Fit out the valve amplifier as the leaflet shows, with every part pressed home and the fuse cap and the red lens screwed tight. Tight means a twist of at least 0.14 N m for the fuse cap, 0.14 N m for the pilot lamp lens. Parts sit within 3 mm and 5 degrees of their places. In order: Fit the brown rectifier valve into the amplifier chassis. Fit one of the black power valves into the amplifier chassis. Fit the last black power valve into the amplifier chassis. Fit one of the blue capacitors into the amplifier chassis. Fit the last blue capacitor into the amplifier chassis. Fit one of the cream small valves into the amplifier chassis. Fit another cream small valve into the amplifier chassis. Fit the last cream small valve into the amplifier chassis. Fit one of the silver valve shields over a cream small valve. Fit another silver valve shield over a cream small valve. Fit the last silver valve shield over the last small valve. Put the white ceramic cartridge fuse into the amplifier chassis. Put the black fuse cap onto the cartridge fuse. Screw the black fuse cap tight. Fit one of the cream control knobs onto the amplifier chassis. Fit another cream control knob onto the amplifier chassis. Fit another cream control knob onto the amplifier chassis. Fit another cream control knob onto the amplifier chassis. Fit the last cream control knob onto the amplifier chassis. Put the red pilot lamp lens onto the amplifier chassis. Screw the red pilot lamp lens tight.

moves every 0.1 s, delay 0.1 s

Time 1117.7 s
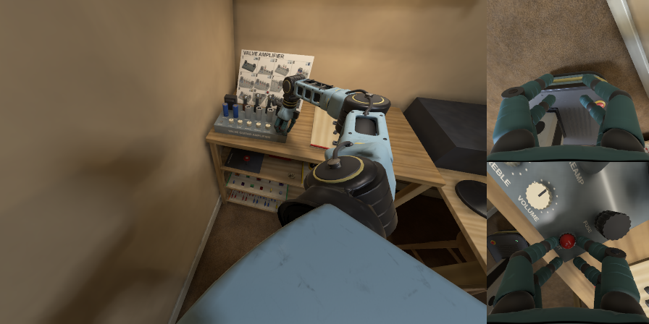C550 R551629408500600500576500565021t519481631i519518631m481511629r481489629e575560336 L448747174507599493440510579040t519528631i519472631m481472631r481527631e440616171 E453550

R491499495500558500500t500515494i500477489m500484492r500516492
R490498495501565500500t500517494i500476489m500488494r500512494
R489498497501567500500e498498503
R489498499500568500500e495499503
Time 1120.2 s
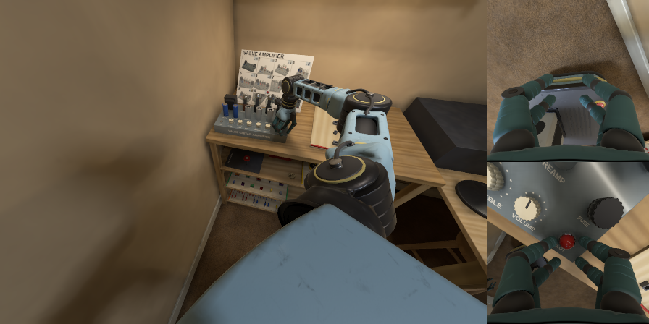C550 R551629408500600500580500560030t519477631i519523631m481521630r481479630e575560336 L448747174507599493440510579040t519528631i519472631m481472631r481527631e440616171 E453550

hold
hold
Rm500501500
hold
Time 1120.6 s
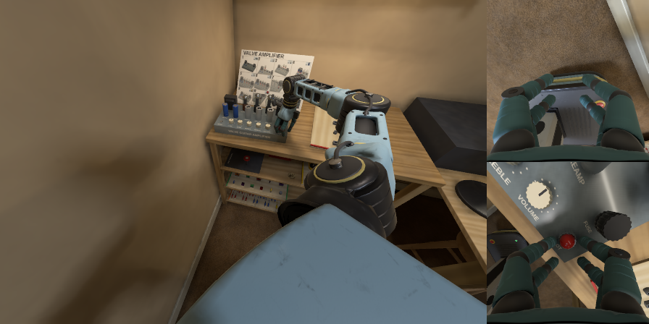C550 R551629408500600500571500571031t519476631i519523631m481523631r481477631e574560336 L448747174507599493440510579040t519528631i519472631m481472631r481527631e440616171 E453550

Rt500505500i500495500m500495500r500505500
hold
Rt500505500i500495500
Rt500499500i500495500m500495500r500505500
Rt500501500i500498500m500499500r500501500
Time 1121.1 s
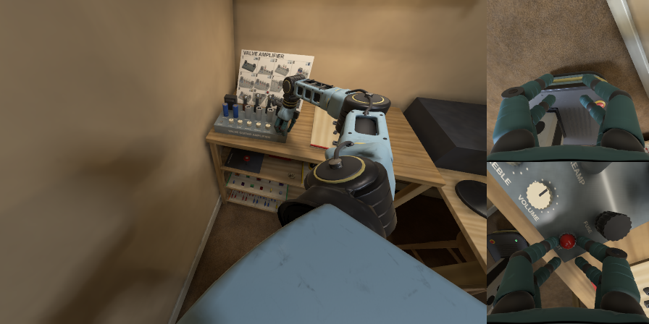C550 R551629408500600500571500570024t519480631i519520632m481518631r481482631e574560336 L448747174507599493440510579040t519528631i519472631m481472631r481527631e440616171 E453550

R500499499500501500500t500507498i500489496m500490497r500509497
R498499497500512500500t500514495i500481492m500483493r500517493
R495499495500533500500t500517493i500476489m500478490r500522490
R493499494500552500500m500484492r500516492
